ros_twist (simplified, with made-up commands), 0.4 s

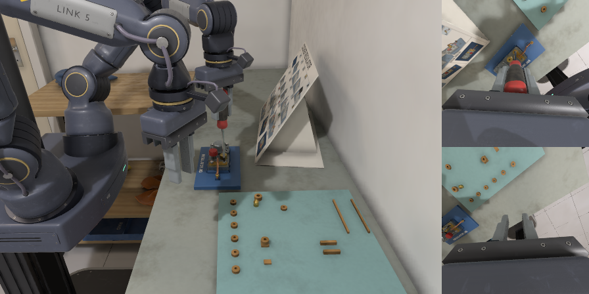R 408 -276 1046, 0 0 -100, -49 -87 0, 26. L 470 16 1032, 1 0 -100, -78 -62 -1, 29. Base. Camera 498 -761 1350, -4 88 -47, 100 2 -4

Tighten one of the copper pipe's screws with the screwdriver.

right_twist: {linear: {x: 0.000, y: 0.000, z: 0.000}, angular: {x: 0.00, y: 0.00, z: 0.00}}
right_gripper: {position: 0.026}
left_twist: {linear: {x: 0.003, y: 0.002, z: 0.000}, angular: {x: 0.01, y: 0.00, z: -2.16}}
left_gripper: {position: 0.001}
cmd_vel: {linear: {x: 0.000, y: 0.000}, angular: {z: 0.000}}
